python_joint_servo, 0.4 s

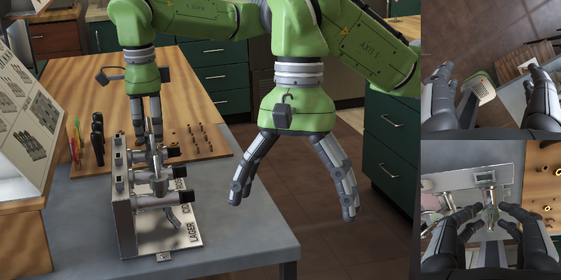R joints -15 18 47 40 130 134 -119, 586 -58 127, -1 0 -100, -9 -100 0, 26, tips 19 -21 146, 18 21 146, -18 21 146, -18 -21 146. L joints 21 -25 64 86 107 155 -123, 422 360 168, 11 16 -98, 84 -54 0, 126, tips 18 74 147, 18 -74 147, -18 -74 147, -18 74 147. Torso joints 806. Base. Camera 607 924 501, -13 -92 -38, -98 17 -7
right.servo_j([-0.270, 0.317, 0.818, 0.704, 2.273, 2.339, -2.083])
right.gripper.move(0.026)
right.move_thumb(0.019, -0.021, 0.146)
right.move_index(0.018, 0.021, 0.146)
right.move_middle(-0.018, 0.021, 0.146)
right.move_ring(-0.018, -0.021, 0.146)
left.servo_j([0.369, -0.431, 1.115, 1.495, 1.868, 2.699, -2.153])
left.gripper.move(0.126)
left.move_thumb(0.018, 0.074, 0.147)
left.move_index(0.018, -0.074, 0.147)
left.move_middle(-0.018, -0.074, 0.147)
left.move_ring(-0.018, 0.074, 0.147)
torso.move(0.806)
base.move(0.000, 0.000, 0.000)

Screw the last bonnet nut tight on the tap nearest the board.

right.servo_j([-0.270, 0.289, 0.922, 0.592, 2.319, 2.270, -2.767])
right.gripper.move(0.015)
right.move_thumb(0.019, -0.015, 0.146)
right.move_index(0.018, 0.015, 0.146)
right.move_middle(-0.018, 0.017, 0.146)
right.move_ring(-0.018, -0.017, 0.146)
